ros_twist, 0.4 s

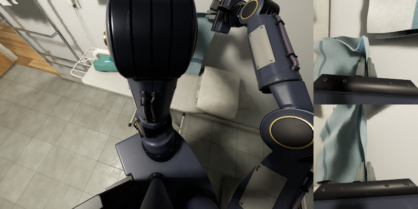R 451 456 1280, 16 87 -46, 37 37 85, 5. L 282 625 1279, 40 76 -51, 38 37 85, 5. Camera 1 58 1584, 20 39 -90, 89 -46 0

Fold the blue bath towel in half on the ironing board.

right_twist: {linear: {x: -0.025, y: -0.014, z: -0.036}, angular: {x: -0.12, y: 0.12, z: 0.00}}
right_gripper: {position: 0.000}
left_twist: {linear: {x: -0.026, y: -0.011, z: -0.037}, angular: {x: -0.12, y: 0.12, z: 0.00}}
left_gripper: {position: 0.000}
